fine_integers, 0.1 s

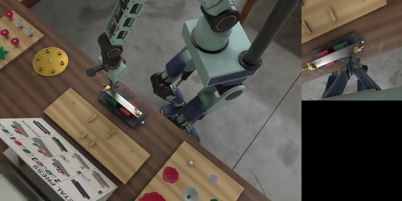R 425 33 832, 0 0 -100, 43 -90 0, 0. Base. Camera 517 616 1909, -18 -40 -90, -96 29 6
42538,3272,83155,30629,6957,-9,0,0,0,0

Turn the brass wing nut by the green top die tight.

45158,5004,83255,30108,8945,-8,0,-5,10,0
